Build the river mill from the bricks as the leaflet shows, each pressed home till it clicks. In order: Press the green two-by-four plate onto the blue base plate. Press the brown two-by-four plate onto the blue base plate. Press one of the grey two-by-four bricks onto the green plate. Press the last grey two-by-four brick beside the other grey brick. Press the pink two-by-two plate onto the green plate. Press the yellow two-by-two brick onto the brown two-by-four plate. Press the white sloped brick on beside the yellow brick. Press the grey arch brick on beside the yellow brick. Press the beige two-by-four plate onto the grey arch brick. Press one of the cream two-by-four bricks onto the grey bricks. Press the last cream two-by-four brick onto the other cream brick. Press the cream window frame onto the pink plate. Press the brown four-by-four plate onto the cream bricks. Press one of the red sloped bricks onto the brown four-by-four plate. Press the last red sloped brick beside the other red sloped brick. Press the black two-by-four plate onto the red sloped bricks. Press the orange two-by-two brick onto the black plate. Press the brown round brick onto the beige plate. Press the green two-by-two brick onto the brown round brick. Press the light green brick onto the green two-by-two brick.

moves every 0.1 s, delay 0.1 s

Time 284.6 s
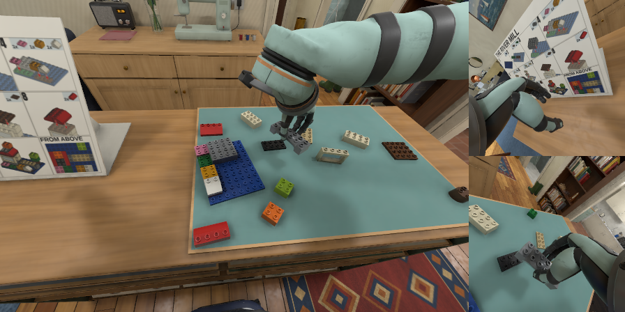C550 R532570323500600500583500556027t513519605i517559605m503559605e584512291 L410554287499600500574501433044t512489604i518433605m503433605e373519219 E491532

R461499474500510500500
R461500475500510501500e456497506
R462499475499509501500
R467503477499508501500
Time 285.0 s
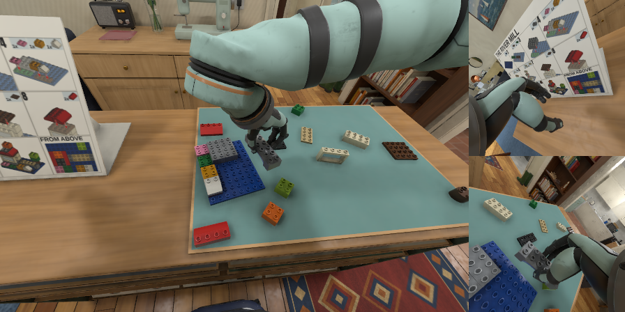C550 R515570312500600501590500543027t513519605i517559605m503559605e565509294 L410554287499600500574501433044t512489604i518433605m503433605e373519219 E491532

R474511482500507501500
R483517488500505501500
R492519494
R498519498t502512497m500496499
